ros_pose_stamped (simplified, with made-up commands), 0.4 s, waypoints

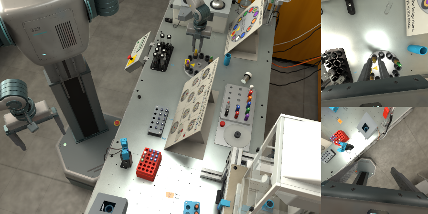R 493 -170 1304, 0 0 -100, 0 -100 0, 128. L 103 706 979, 0 0 -100, 67 74 0, 24. Base. Camera 1128 -26 2254, -50 24 -83, 44 90 0
right_pose: {position: {x: 0.4933, y: -0.1698, z: 1.3043}, orientation: {x: 1.000, y: 0.000, z: -0.001, w: 0.001}}
right_gripper: {position: 0.1280}
left_pose: {position: {x: 0.1034, y: 0.7062, z: 0.9785}, orientation: {x: -0.358, y: -0.934, z: 0.000, w: 0.001}}
left_gripper: {position: 0.0240}
base: {forward: 0.0000, left: 0.0000, turn_left: 0.000}

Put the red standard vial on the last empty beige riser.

right_pose: {position: {x: 0.4932, y: -0.1701, z: 1.3043}, orientation: {x: 1.000, y: 0.000, z: 0.000, w: 0.001}}
left_pose: {position: {x: 0.1589, y: 0.7193, z: 1.0573}, orientation: {x: -0.358, y: -0.934, z: 0.000, w: 0.001}}
